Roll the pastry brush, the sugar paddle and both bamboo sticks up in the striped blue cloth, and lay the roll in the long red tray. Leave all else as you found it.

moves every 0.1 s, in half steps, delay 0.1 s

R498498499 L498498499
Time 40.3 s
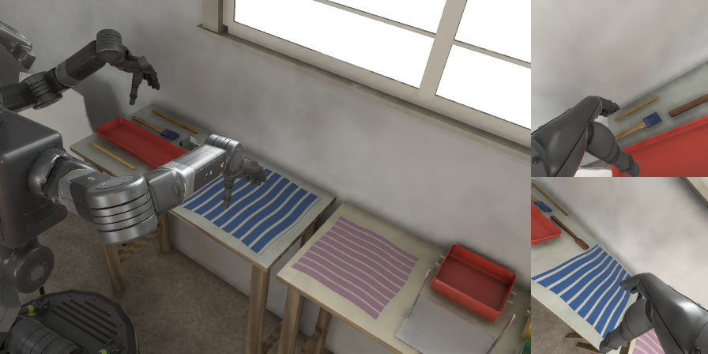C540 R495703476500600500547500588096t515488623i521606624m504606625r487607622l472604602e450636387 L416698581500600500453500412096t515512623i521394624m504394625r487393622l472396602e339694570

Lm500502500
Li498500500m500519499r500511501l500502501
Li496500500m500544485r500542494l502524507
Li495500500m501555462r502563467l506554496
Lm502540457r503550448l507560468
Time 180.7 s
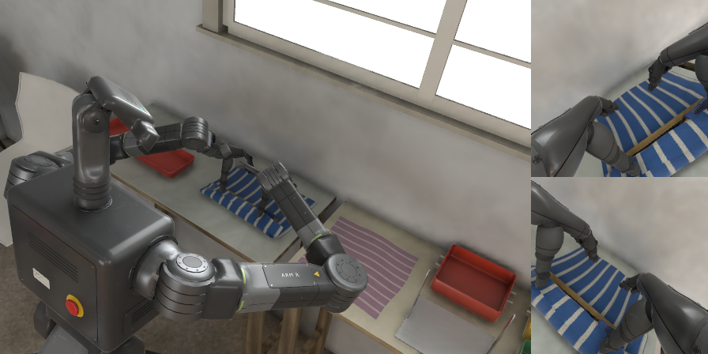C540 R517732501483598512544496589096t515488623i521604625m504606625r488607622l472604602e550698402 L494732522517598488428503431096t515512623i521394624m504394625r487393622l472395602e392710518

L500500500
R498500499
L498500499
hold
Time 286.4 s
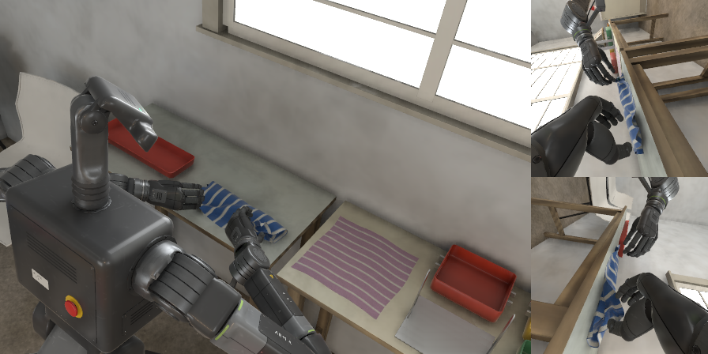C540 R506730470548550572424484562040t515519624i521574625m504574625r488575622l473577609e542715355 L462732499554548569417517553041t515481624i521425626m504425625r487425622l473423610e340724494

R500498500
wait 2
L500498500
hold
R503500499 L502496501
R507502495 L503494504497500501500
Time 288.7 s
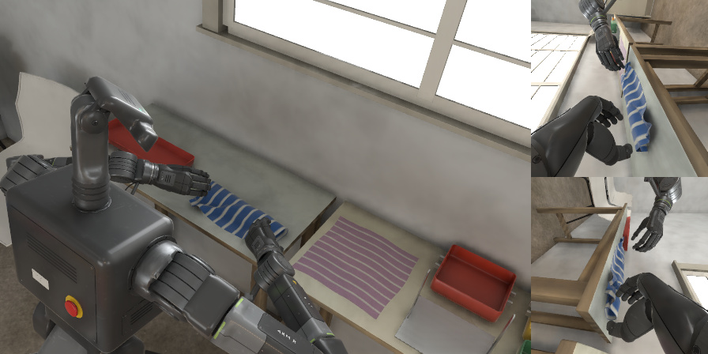C540 R519734463545559567426483565050t515514624i521580625m504580625r488580622l472583609e545700345 L465727503548563561414520547051t515486624i521420626m504420626r487420622l473417610e348719503

R506452506491510525500t500482500i500515500m500517500r500517499l500513496 L509484509479490500500t500517500i500483500m500483500r501484500l500486496
R507448508489512528500t500487500i500512500m500513500r500513499l500509496 L512478511475488500500t500513500i500487500m500487500r500488500l500490496
R502452513491516529500t500493500i500507500 L514476512471486498500r500493500
R497458519491518529500 L513476514469486499500
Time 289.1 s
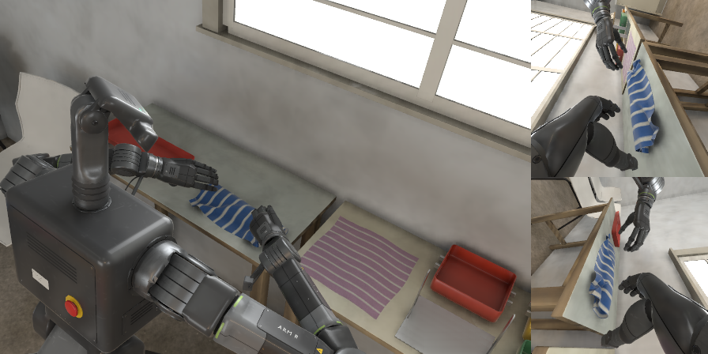C540 R520726464538570560434475571090t515494625i521599625m504599625r488600621l472599605e548695346 L467724505544571555411526538090t515505624i521399626m504401626r488401622l473402605e352720505

R493466521491520529500 L511478513469486499500
R492472523493522530500e511522544 L511478513470486500500
R491476525493522530500e509524548 L510480510470484500500
R493478526493522530500 L513482509472482501500
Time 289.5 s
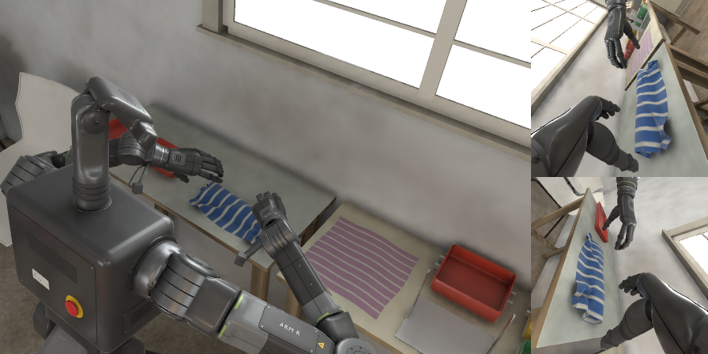C540 R518720468530580551451467581092t515493625i521600625m504600625r488601621l472600605e550698354 L469720507539582542408533522092t515507624i521399626m504399626r488400622l472400605e358720508

R493478526493522530500 L514486507475480500500
R492484523491524529500 L515492506477478501500
R492486523490526527500 L515494506476476503500
R492492523491528525500 L515494506476476503500
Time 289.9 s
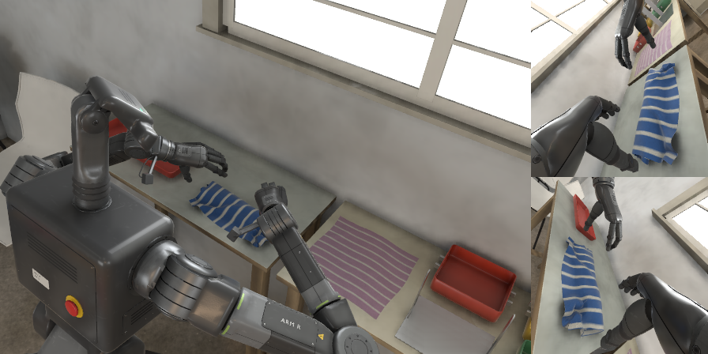C540 R516717473520589542472465589092t515493625i521600625m504600625r488601621l472600605e551703364 L472719509533589532406534503092t515507624i521399626m504399626r488400622l472400605e365722509

R493496521491528522500 L515496506476476503500
R493498521491528522500 L515496506476476503500
R493498521491528522500 L515496506476478503500
R493498521491530522500 L515496506478478502500
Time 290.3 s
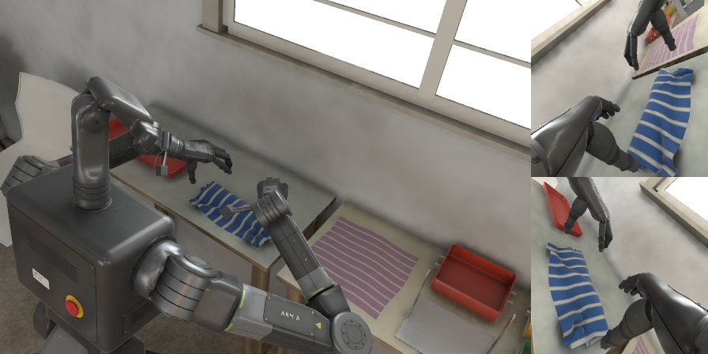C540 R515717477512594532495468595092t515493625i521600625m504600625r488601621l472600605e550708375 L475719510527594521407531482092t515507624i521399626m504399626r488400622l472400605e374724510

R493498521491530522500 L515496506478476502500
R493498521491528522500 L515496506476476503500
R494500520491528522500 L515498506476476503500
R494504520491528522500 L515500506478476504500
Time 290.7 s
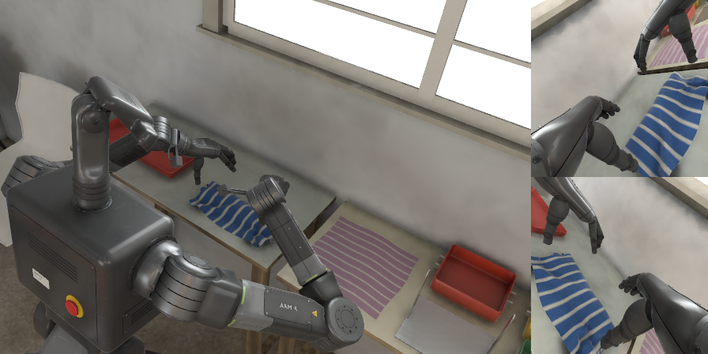C540 R514717481503597524519476595092t515493625i521600625m504600625r488601621l472600605e548712387 L478718511523597509411525462092t515507624i521399626m504399626r488400622l472400605e382724510

R495512518490530519500 L515510506479476505500
R495518518488530519500 L518518505478474507500
R493524517487530516500 L517526502480476508500
R494528515487528516500 L515528501483476507500
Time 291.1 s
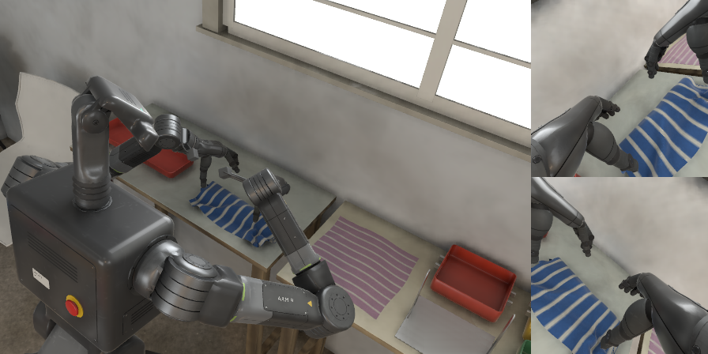C540 R513720484493598517540487591092t515493625i521600625m504600625r488601621l472600605e545714396 L481721512519598498418514445092t515507624i521399626m504399626r488400622l472400605e390725509

R496528512489524512500 L512526499487480507500
R498524508490520510500 L510522498490484506500
R497516505494514508500 L507516499493488505500
R498510504495510504500 L505510498494492503500
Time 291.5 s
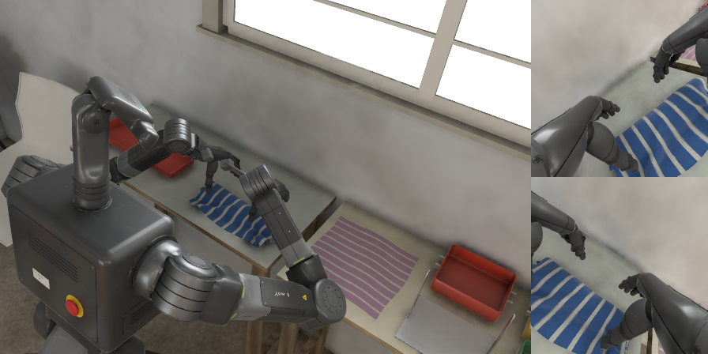C540 R512726487487599511555498584092t515493625i521600625m504600625r488601621l472600605e542717402 L484726511515598491425505434092t515507624i521399626m504399626r488400622l472400605e395727507

R497504501
hold
hold
R498498499
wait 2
L496496498
hold
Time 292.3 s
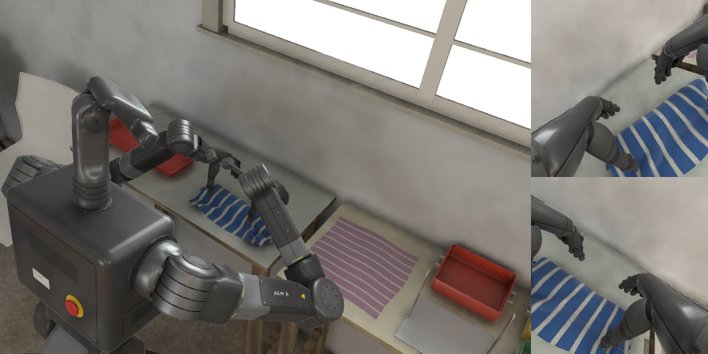C540 R512727487486599510557500582092t515493625i521600625m504600625r488601621l472600605e541718403 L485728511514598489427503432092t515507624i521399626m504399626r488400622l472400605e396727506

hold
hold
R497510496 L498510499
R497522496 L497522496
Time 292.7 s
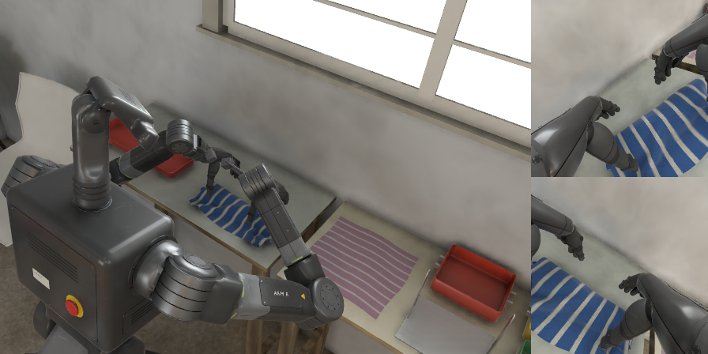C540 R512727487486599510557500582092t515493625i521600625m504600625r488601621l472600605e541718403 L484727511514598490427503432092t515507624i521399626m504399626r488400622l472400605e396727506

R496532495 L497534496
R496534498 L497534496
R496534498 L499534497
R498528499e499508484 L499530497
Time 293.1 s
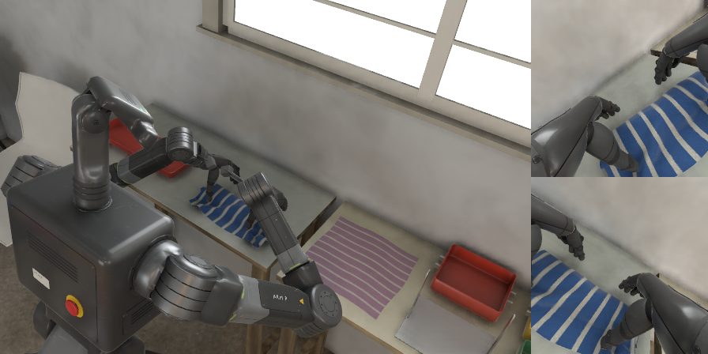C540 R511734487486599510557500582092t515493625i521600625m504600625r488601621l472600605e540720401 L484734511514598490427503432092t515507624i521399626m504399626r488400622l472400605e394730504

R499522497 L498524499
R501516498 L498516499
L498508499
R498502499
